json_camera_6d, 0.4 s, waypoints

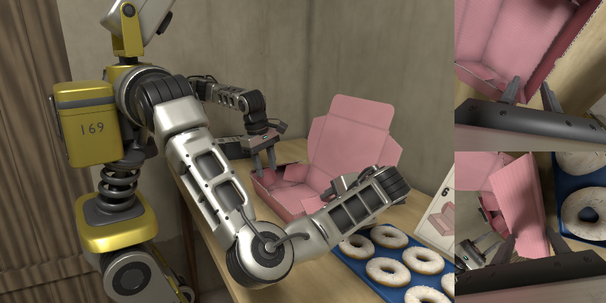R 252 143 777, -21 38 90, 24 91 -33, 65. L 118 54 959, 24 91 32, -78 38 -50, 43. Base. Camera 477, -5 -95 -32
{"right": {"position": [0.252, 0.143, 0.777], "rotation": [0.949, -0.147, 0.280, 0.240, 0.912, -0.334], "gripper": 0.065}, "left": {"position": [0.118, 0.054, 0.959], "rotation": [0.577, 0.132, -0.806, -0.780, 0.382, -0.496], "gripper": 0.043}, "base": [0.000, 0.000, 0.000]}

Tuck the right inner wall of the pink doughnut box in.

{"right": {"position": [0.252, 0.143, 0.777], "rotation": [0.949, -0.147, 0.280, 0.239, 0.912, -0.334], "gripper": 0.064}, "left": {"position": [0.094, 0.076, 0.931], "rotation": [0.319, 0.294, -0.901, -0.902, 0.387, -0.193], "gripper": 0.040}, "base": [0.000, 0.000, 0.000]}
